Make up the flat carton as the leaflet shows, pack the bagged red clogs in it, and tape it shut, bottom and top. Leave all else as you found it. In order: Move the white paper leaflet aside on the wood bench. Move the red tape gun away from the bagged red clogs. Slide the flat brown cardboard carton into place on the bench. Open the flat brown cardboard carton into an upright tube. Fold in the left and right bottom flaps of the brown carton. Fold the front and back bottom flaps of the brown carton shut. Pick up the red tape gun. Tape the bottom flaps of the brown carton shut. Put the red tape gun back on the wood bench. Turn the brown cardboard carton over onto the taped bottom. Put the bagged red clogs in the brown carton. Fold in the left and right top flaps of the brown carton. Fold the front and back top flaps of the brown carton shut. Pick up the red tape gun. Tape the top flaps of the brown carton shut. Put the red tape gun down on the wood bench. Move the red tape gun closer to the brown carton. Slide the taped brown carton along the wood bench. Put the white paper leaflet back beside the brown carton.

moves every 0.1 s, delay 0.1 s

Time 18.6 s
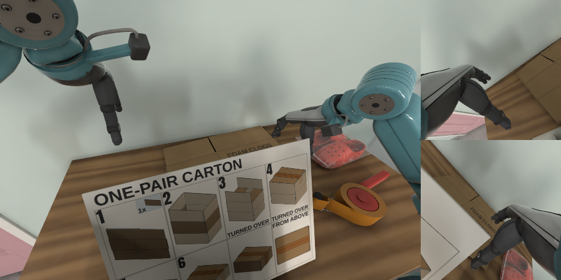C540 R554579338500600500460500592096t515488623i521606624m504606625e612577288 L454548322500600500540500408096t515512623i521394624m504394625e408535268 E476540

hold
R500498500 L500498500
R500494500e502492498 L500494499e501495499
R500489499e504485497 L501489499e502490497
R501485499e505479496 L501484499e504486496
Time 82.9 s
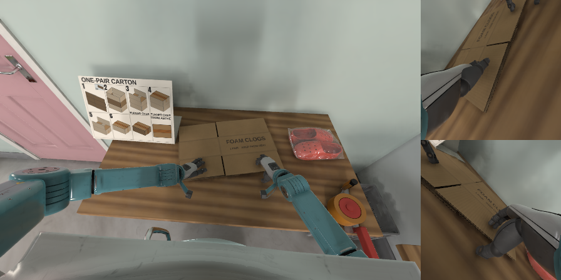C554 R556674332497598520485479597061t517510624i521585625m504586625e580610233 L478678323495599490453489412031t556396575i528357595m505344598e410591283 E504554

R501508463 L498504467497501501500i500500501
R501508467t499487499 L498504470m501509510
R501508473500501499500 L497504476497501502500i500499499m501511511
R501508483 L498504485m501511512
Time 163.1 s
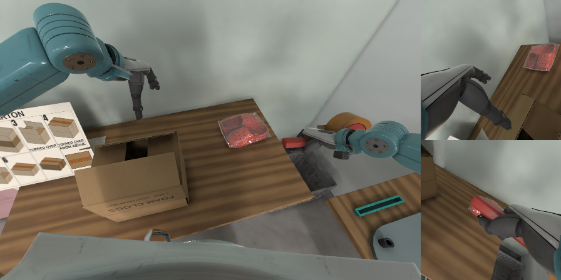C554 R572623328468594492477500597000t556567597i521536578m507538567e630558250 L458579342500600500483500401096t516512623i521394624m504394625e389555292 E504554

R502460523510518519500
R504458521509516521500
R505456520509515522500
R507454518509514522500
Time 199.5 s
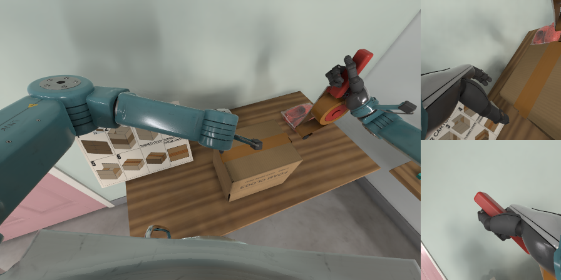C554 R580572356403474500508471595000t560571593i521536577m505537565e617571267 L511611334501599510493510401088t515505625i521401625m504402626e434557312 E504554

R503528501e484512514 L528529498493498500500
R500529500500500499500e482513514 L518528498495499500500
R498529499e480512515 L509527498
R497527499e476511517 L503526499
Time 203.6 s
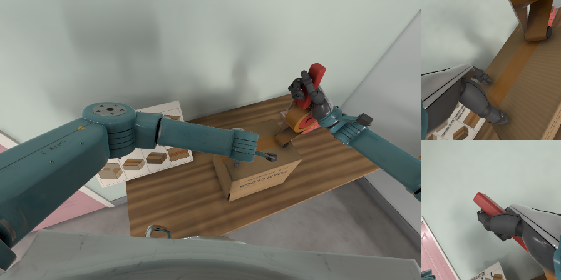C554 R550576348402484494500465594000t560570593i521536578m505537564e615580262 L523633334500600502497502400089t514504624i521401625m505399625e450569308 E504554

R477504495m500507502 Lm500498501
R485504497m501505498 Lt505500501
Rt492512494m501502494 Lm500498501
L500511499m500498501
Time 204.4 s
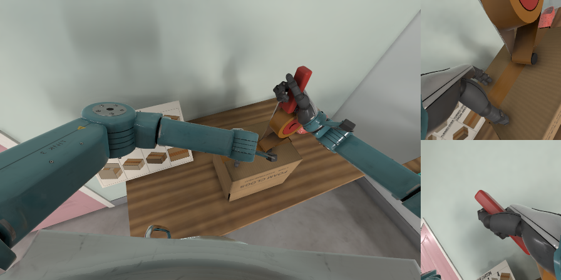C554 R541577345402480495502467594000t560571593i521536577m505540567e612583261 L523632334500600502497502400088t514505624i521404626m504400625e450569307 E504554

Rm499500491 L501475500507496500500t502462498i499522500m500514500
Rm500501490 L499472500507496500500t502473494i500518497m500511499e502487505
L492475501506499500500t499498499i501508499m500501500
L483479504506501500500t499504500i501507499m500503500
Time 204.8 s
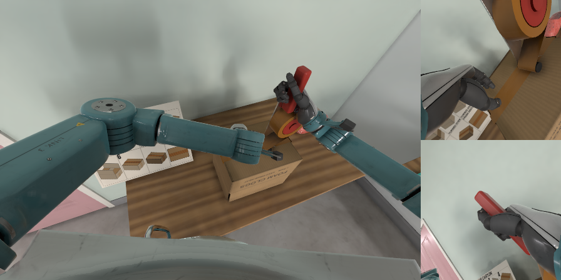C554 R541576345402479495502467594000t561571592i521536577m504539566e612583260 L523624334500600510502510400030t516467624i520429626m504416625e451566308 E504554

Rm502502498 L478480506505501500500t498507502m500508501
Rm503504498 L477480505505502500500m500512500
Rm503505498 L478479505505502501500m500512500
Rm503504497 L479480505505502501500m500512500e479485504
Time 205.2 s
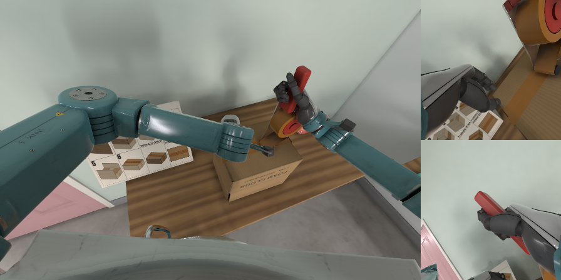C554 R541576345402479495502467595000t561570593i521536577m505540567e612583260 L515615336501598518500518402027t515471624i521435625m505423625e442561311 E504554

Rm502503495 L479480504505501500500t501488497i499508498m500502499
Rm500501492 L478478505505502500500t500499500i500500501m500501500
L484467510503503500500i500499500m500501500
L492455516502505500500t501494498i500503499m500506499e483471503
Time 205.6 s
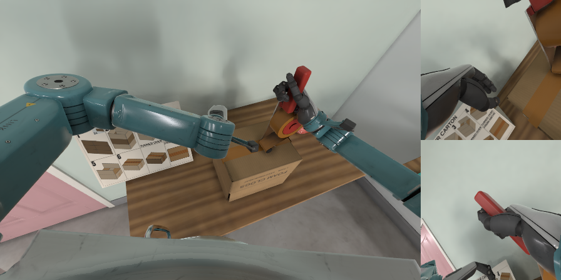C554 R541576345402480495502468595000t561571592i521536577m507541567e612583260 L505605338501597526497526403015t515465623i521440624m505431625e432555312 E504554

Rm498500496 L497449519501506500500t500503501i500498500m500504500e486466503
R498504500m497500495 L498448520501506500500e487469501
R481505494501500497500m497501494 L497447519501506500500e486470499
R462505488502500494500m498502492 L496446519501506500500e488471498
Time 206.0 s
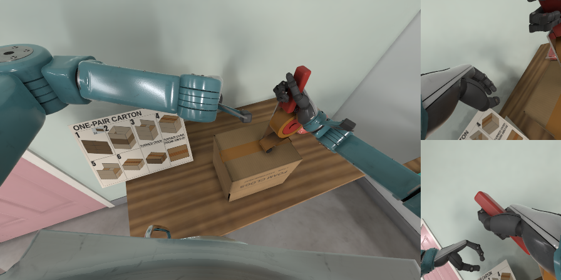C554 R540576344402480495502468595000t561571593i521536577m505540566e612583260 L503585345503596528489528405017t515468624i521437625m505435625e425543313 E504554

R453506484503500493500 L496446519501506500500e488470497
R453506484503500494500m501502492 L495446518502506500500
R455506485502500494500 L495444518502506500500
R454505484502500494500 L498449517501506500500
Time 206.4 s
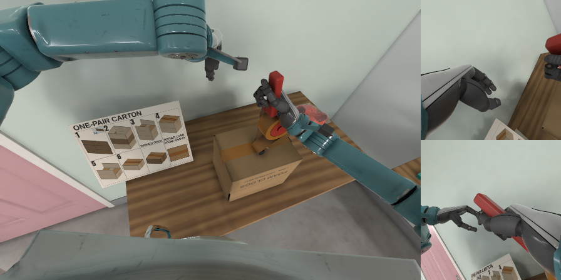C554 R523577339401490494498464593000t560570594i521536577m504540565e609586260 L501561353506595529481530407020t515470625i521435625m505435625e420530312 E504554

R453505484502500494500 L513468513498507500500
R452505485502500494500 L530490508496508501500
R454506486503500493500 L539500507495508502500e534495506
R456507486503500492500 L540501507495508502500e535493504
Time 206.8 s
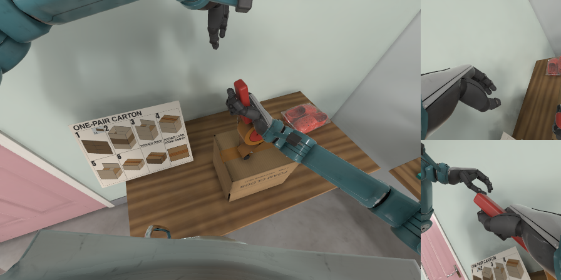C554 R503579332400500494495461592000t560570594i521536577m504540565e602591263 L507547358508596526471527408020t515470625i521435625m505435625e425524312 E504554

R456508485503500492500 L539500507495508502500
R457508485503500491500 L536502506494507501500
R470507490503500491500 L526507502495505501500
R484505495503500491500 L514514498496503502500
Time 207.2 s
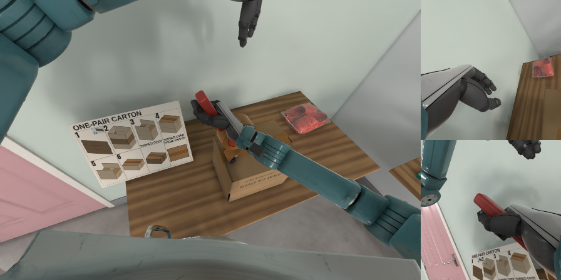C554 R484583326401514495489458590000t560570594i521536577m505540565e593595267 L523547360507598517460518410020t515470625i521435625m505435625e440522313 E504554

R491503497503500490500m502501499 L508517496496501503500
R491503496504500489500m502502499 L507519495495501503500
R485509494505500486500m503503498 L509525492493502503500
R478515491506500483500 L511532491491503504500
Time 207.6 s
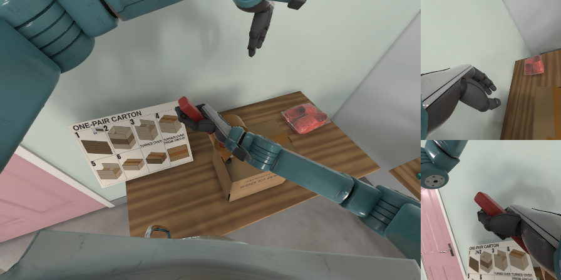C554 R478586324404527496484456588000t560570593i521536577m506540567e592592271 L528554359504599509456510411020t515470625i521435625m505435625e446524313 E504554

R474519491506500481500m501502494 L512535491491503505500
R475521491506500481500m499501492e484484525 L512535492491503505500e519511498
R477523492506500481500 L513536491490503505500e520506498
R479525493506500481500 L512536491490503505500e521506497
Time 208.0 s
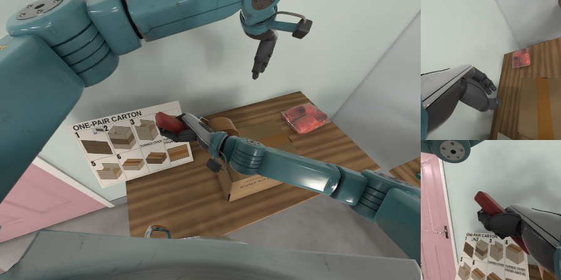C554 R468595320413549499473454585000t560570593i521536577m507540567e586588279 L532568355497600496453495412020t515470625i521435625m505435625e453530313 E504554

R481527493506500480500 L512535491491503505500e523510496
R483528494505500480500 L512535491491503505500
R485528495505500481500m500501497 L512535491491503505500
R489528496505500482500m499501496 L512533490491503505500
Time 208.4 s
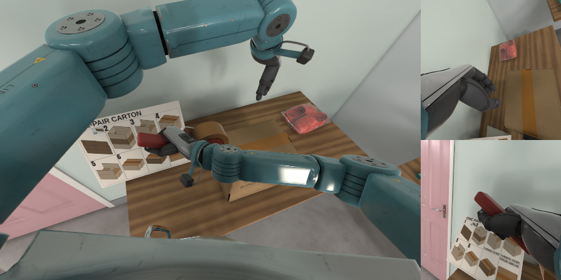C554 R461607318428569504462456581000t560570593i521536577m506540566e577585286 L537583350489598482450479416020t515470625i521435625m505435625e463534311 E504554

R494516497504500488500m499502494 L508520494495502503500
R498505499m499501492
Rm500501491
Rm500501490
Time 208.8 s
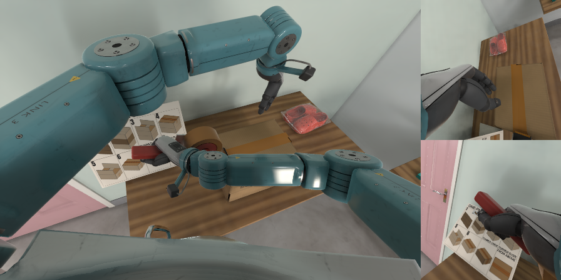C554 R458616317439579507455458579000t560570593i521536577m505540566e571584288 L540593347483595474449469420020t515470625i521435625m505435625e470539308 E504554

hold
R500498500501500497500
R499503500502499498500 L501511498499500500500
R498512501504499499500 L502531495
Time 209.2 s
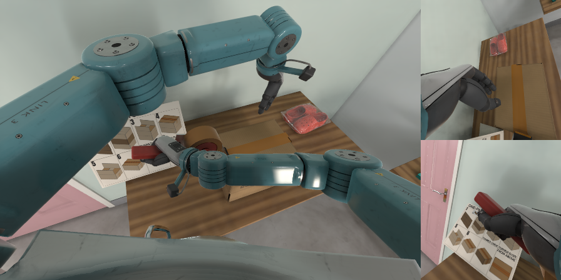C554 R458616317440580508455459579000t560570593i521536577m505539565e571584289 L540592347483595475449470420020t515470625i521435625m505435625e470539308 E504554

R497520501504499499500 L503546492499500501500
R496522501502500498500e492511492 L504551490499500501500
R495521500502501495500e489506496 L504551490499500501500
R493521499503502491500e484502500 L503551490499500501500
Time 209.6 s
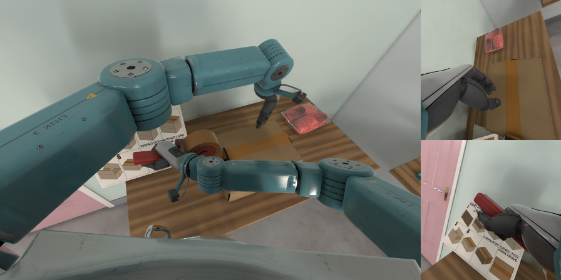C554 R456623318440579510454455577000t560570594i521536577m505539564e569588285 L541609344483595473449468420020t515471625i521435625m505435625e472548307 E504554

R491521499503502490500e481500501 L503544492
R490521500502502490500e479500501 L502532496
R491522501503502490500e480501500 L501522499
R494524502503502491500e482502498 L500519500
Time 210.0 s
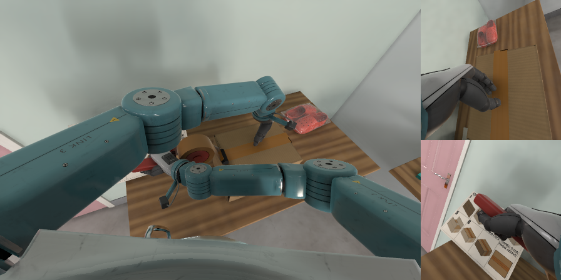C554 R453632318453587515449459576000t560570594i521536577m505539564e561589286 L543627341481594472449466421020t515471625i521435625m505435625e476558302 E504554

R497524502503501491500e485504495 L501515500
R498522501503500490500m501502498e486507491 L500509500
R499516499502500491500m501503498e489506492 Li500495502
R499507500m501505498e494502496 Li500493502m499496502
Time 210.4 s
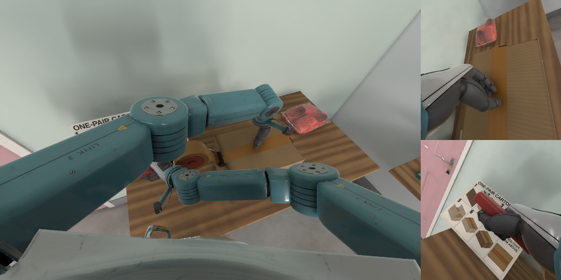C554 R452643319465592520445463575000t560570593i521536577m505539565e553591284 L543632342482594472449467421016t515471625i521441623m505439623e478560300 E504554

Rm501503496e499499500 Li500492503m499495503
Rm501502494 L498506498499500501500i501491503m499494503
Rm500501491 Li501489503m499493503
Li501488503
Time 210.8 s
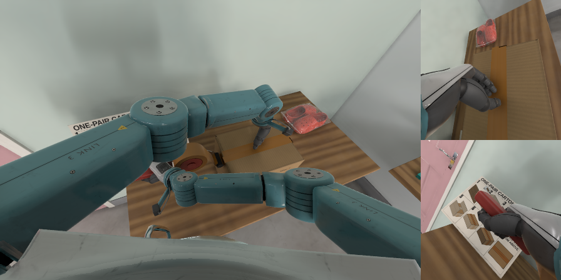C554 R452645319468592521444464575000t560570593i521536577m506541568e552592282 L543632342482595472449467421016t515471625i521441624m504439624e478560300 E504554

L498507499i501488503m500492503
R500499500 Li501487503
Rm500501496 Li501486503m500491503
Rm499501494 Li501485503
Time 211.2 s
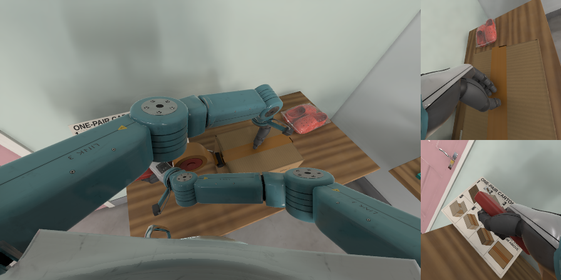C554 R452645319468592521444464575000t560570593i521536577m506540566e552592282 L543632342482595472449467421017t515471625i521440624m504438624e479560300 E504554

Rm499502493 Li501484504m499490504
Rm499501491 Li501483504
R502499501 Lm499490504
R505500503501502497500m501501490 Li502482503
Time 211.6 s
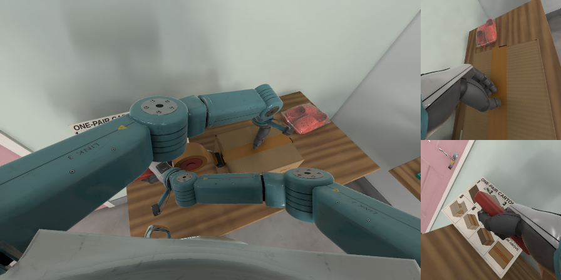C554 R452645318468592521444464575000t560570593i521536577m505540566e552592282 L543631342482595472449467421018t515471625i521439625m504437625e479560301 E504554

R508502506503504495500 Li502481502m500490503
R509504505503503494500e501505495
R510507505502501494500e502506494 Li502480502m500489503
R509510505m500501498e502506494
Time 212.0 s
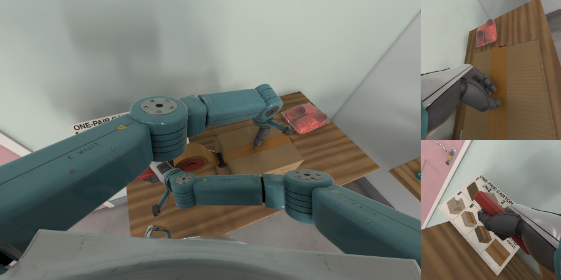C554 R454645319472593524445464576000t560570593i521536577m505539566e552593281 L544631342483595473449467421019t515471625i521437625m504436625e479560301 E504554

R506512504m500503497e500506492 Li501482502
R504514503m500504496e499507491 Lm499493503
R503513502m500502494e498506491 Lm499494503
R503508502m500501492 Li501484503
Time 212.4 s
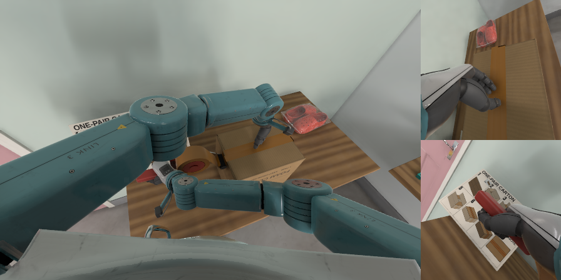C554 R455650320475594525444465575000t560570593i521536577m505540568e551596278 L544631342483595473448468421022t515471625i521434625m504433625e479560301 E504554

Rm500501491 Lm499495503
Li501485503
Lm500496502
hold
R505503503500500498500 L497512499m500496502
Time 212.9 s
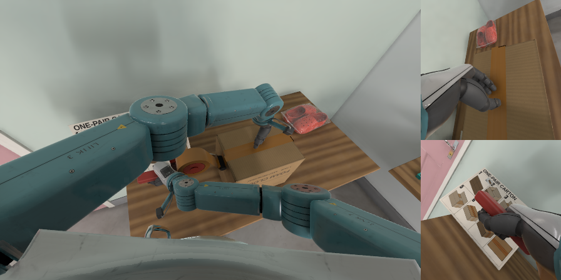C554 R455652320474593525444465575000t560571593i521536577m505540567e551597276 L544631342483595473448468421022t515471625i521435626m504433626e479560301 E504554

R506506504500500497500 Li501485502m500497502
R507508504 L497512498
R507510504
R507512504500501498500
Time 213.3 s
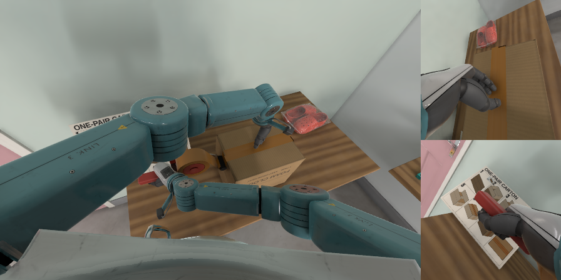C554 R455655320476594525444466575000t560571593i521536577m505540566e550597276 L544631342483595473448468421021t515471625i521435626m504434626e479560301 E504554

R507512504 Li500484501m499497501
R508511505500500499500
R508511505 Lm500498501
R509512505
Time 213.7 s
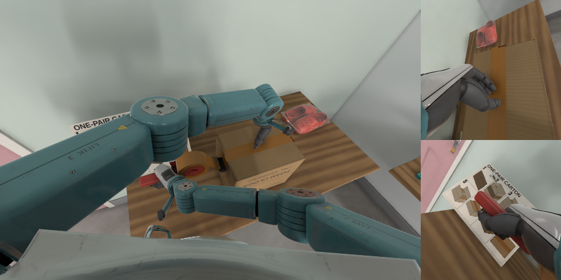C554 R456659320478594526443466575000t560571593i521536577m505540566e548598274 L544631342483595473448468421022t515471625i521434625m504434625e479560301 E504554

R509511504
R509508505
L496512499i500486503
Lm500499502
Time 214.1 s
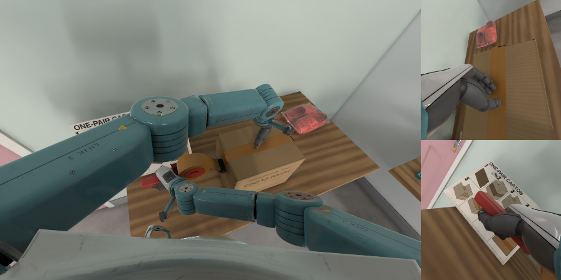C554 R456662320478594526443466575000t560571593i521536577m505540566e547599273 L545631342483595473448469421022t515471625i521434625m504434626e479560301 E504554

Li500487503m500499501
hold
R508503505
R508504505
R507505505
R506504505499500502500
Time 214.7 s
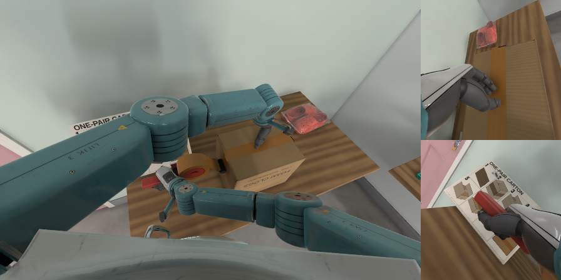C554 R456663320479594526443466575000t560571593i521536577m505540566e547599272 L545631342484595473448469421021t515471625i521435625m504435626e479560301 E504554

R502494503498500506500 Lm500499500
R499482502497500509500e513500504
R500473501495500513500e520500506
R502468502495500515500e525500505
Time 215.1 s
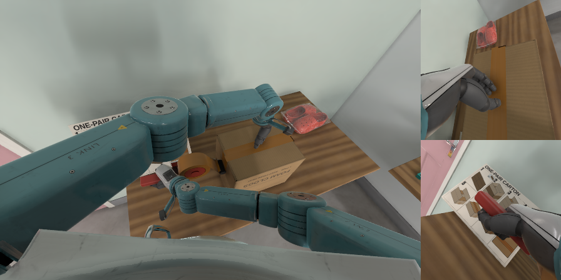C554 R454658320470592524446463576000t560571593i521536577m505540566e548600272 L544631342484595473448469421020t515471625i521436625m504435625e479560301 E504554

R505466504495500516500e527500503 Li501485503
R508466505495500516500e527500501
R511467505495500516500e527500500
R513468504495500516500m500501497e526501498
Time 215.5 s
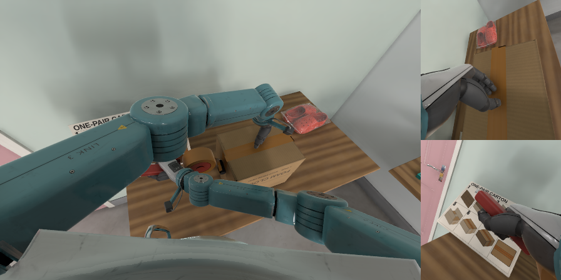C554 R455643320448584517457457579000t560571593i521536577m505540567e559600273 L544631342484595473448469421020t515471625i521436626m504435626e479560301 E504554

R515469505495500516500m500502495e525501496 Li501484502
R515472506496500515500m500502494e522501495
R510482504498499509500m500501492e514500497
R504494502m500500490e506499501 Lm500499500
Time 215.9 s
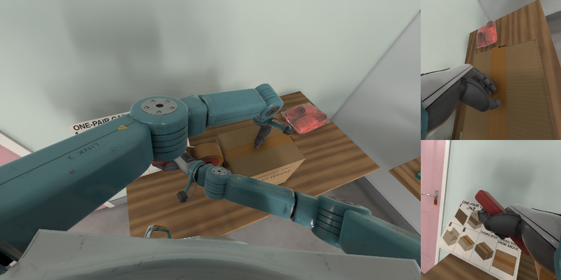C554 R460630322429569512468453582000t560571593i521536577m505540568e569601270 L544631342484595473448469421020t515471625i521436625m504435625e478560301 E504554

Re501497503
Re501497504
Re501497505 Li500483503
Re502497505
R501499502e502497505 L495508498
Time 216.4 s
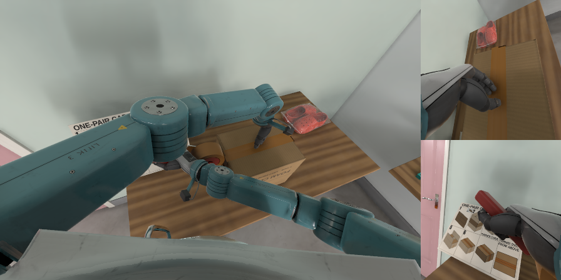C554 R460630322428568511468453582000t560571593i521536577m505539567e570602269 L544631342484595473448469421021t515471625i521436625m504435625e479560301 E504554

R502497501500500499500e503497504 L495489501499500502500m500501500
R502495501500499501500e503497503 L495466504499501501500m500501500
R501493501500498501500e503497503 L498448507500502500500i500496500
R500493499500498501500e502498502 L499442505501502500500i500511498
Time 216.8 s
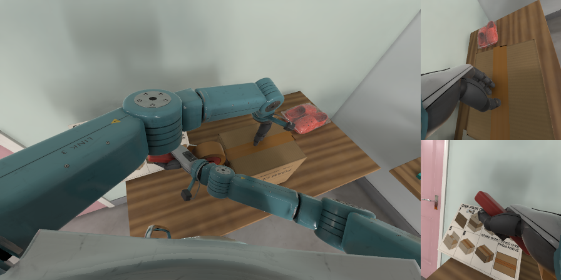C554 R461629322426567511469452582000t560571593i521536577m505539566e570602268 L543625342483595473448468421028t515471625i521421628m504435625e475556303 E504554

R500493498500499502500e503498502 L498443506503502499500i500514498e489476510
R501493499500499502500e503498502 L496445508504501498500i500512498e486477509
R500492500500498502500e503498503 L492447512506499496500e481476510
R499490500e503497505 L489448514508498495500e476475511
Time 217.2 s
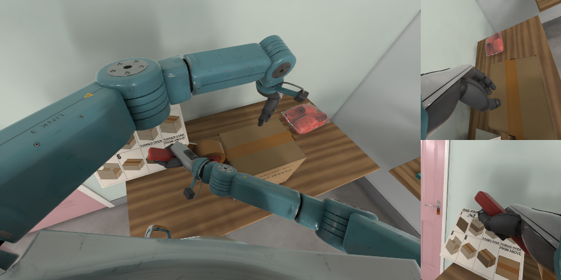C554 R461626321423563509469451582000t560571593i521536577m505539566e571602268 L542601346484596477445472421022t515471625i521433626m504435625e470545308 E504554

R497488499e502494509 L485450517510497494500e473472510
R495485498e502492512 L483451518511496494500e471469508
R495483498501500498500e501490514 L483452519511496493500e473472505
R495484498e502489515 L484453519511496493500e475477503
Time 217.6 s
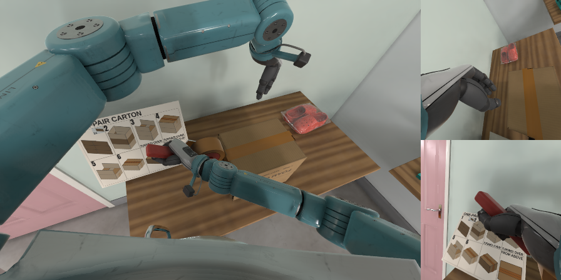C554 R460621321421561508470450581000t560571593i521536577m505539566e572601270 L537579353493599491447489416021t515471625i521435626m504435625e458533312 E504554

R497483500501500497500e502489516 L484453518511496493500
R497483499e502489515 L483454516511497494500
R498483499e503488515 L474458514510496494500
R499482499e503487515 L464464511509496494500
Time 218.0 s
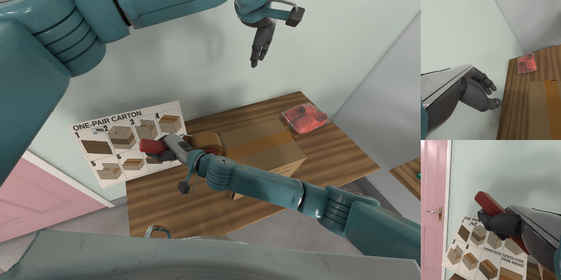C554 R458614321422562509469450581000t560571593i521536577m505539566e572597274 L530559362503600507452508413021t515471625i521435626m504435625e448524313 E504554

R499483499500500497500e503487514 L454476505507496496500e453499499
R498482500501500496500e501487514 L447486498505496498500
R498482500e501487514 L444494494504496499500
R498482499e501487514 L445496493503497499500
